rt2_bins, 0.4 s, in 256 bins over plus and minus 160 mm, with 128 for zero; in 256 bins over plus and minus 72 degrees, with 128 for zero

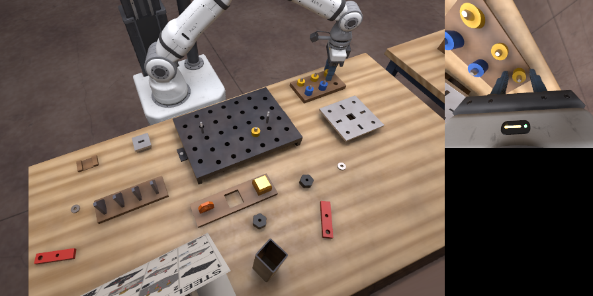R 303 580 810, 0 0 -100, -87 49 0, 46. Base. Camera 909 -76 1522, -53 17 -83, 38 92 -5

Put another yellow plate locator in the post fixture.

0 128 128 128 128 128 128 254 128 128 128
